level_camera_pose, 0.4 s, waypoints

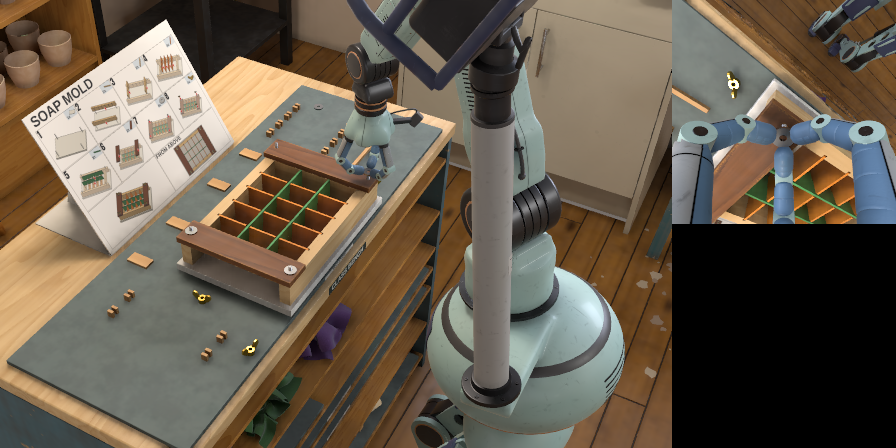R 76 1063 1356, 1 100 -1, -33 0 -94, 16, tips 0 -16 132, 14 7 132, -14 8 132. Base. Camera 1168, 1 66 75, 100 -1 0
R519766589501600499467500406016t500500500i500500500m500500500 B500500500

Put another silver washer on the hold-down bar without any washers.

R519768589501600499467500406001t500503498i497497498m504498498
